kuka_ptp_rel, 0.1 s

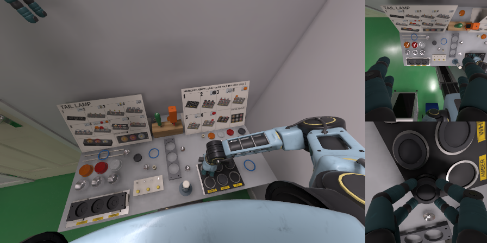R joints 58 53 -109 124 -134 67 102, 279 -171 50, 0 0 -100, -94 33 0, 29, tips 19 -22 131, 19 23 131, -19 22 131, -19 -22 131. L joints 148 24 -135 48 -43 115 -76, 489 285 647, 0 0 -100, 0 -100 0, 112, tips 19 66 131, 19 -66 131, -19 -66 131, -19 66 131. Torso joints 873. Base. Head -10 54. Camera 125 -14 713, 58 -11 -81, -18 -98 0

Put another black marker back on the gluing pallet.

R: PTP_REL {A1 -0.16, A2 -0.05, A3 -0.03, A4 -0.17, A5 -0.16, A6 -0.13, A7 0.01}
R: GRIP(13.8)
L: PTP_REL {A1 0.03, A2 0.02, A3 0.00, A4 0.05, A5 0.00, A6 -0.01, A7 0.03}
